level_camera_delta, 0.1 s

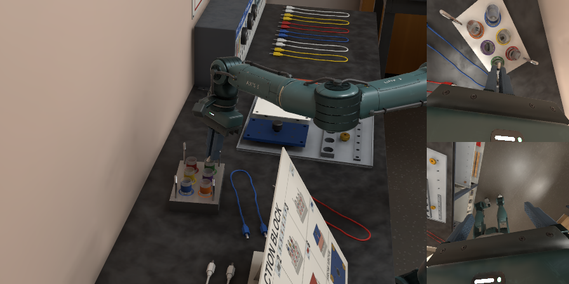R 780 562 1644, 0 100 0, 94 0 35, 110. L 12 809 1265, -14 98 -11, -63 -1 78, 7. Base. Camera 889, 1 52 85, 100 -2 0

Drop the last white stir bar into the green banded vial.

R500500500 L500500500500500500499 B500500500
